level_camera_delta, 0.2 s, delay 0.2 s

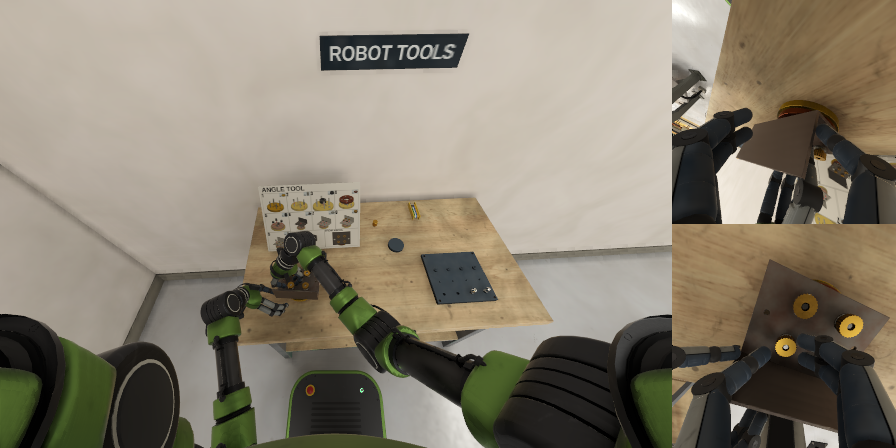R -174 798 349, 0 100 0, 90 0 43, 28, tips 0 -23 145, 12 22 147, -12 22 147. L -208 800 285, 61 77 17, -58 29 76, 69, tips 0 44 145, 12 -42 146, -12 -42 146. Base. Head 0 52. Camera 887, 0 78 62, 100 0 0

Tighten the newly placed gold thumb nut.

R501507499500500500501t500500500i500500500m500500500 L500500500500500500501i500500500m500500500 B500500500 E500500
